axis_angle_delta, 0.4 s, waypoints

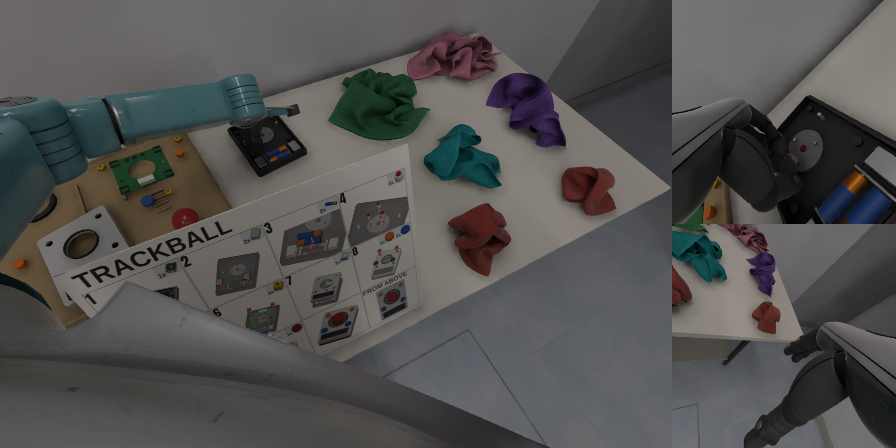R 392 -410 189, 0 0 -100, 100 0 0, 96, tips 15 -12 123, 21 106 124, 4 106 125. L 575 390 28, 5 5 -100, -71 -70 -6, 1, tips 18 -34 107, 19 -55 109, 7 -45 63. Base. Head 20 60. Camera 123 23 568, 47 17 -87, 34 -94 0

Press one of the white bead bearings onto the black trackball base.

right position: 0.0 0.0 0.0
left position: 0.0 0.0 -0.8; gripper: 0.0; thumb: 0.1 -0.8 -0.4; index: 0.1 0.9 -0.5; middle: 0.0 0.0 0.0
base: 0.0 0.0 0.0
head: -0.1 0.1
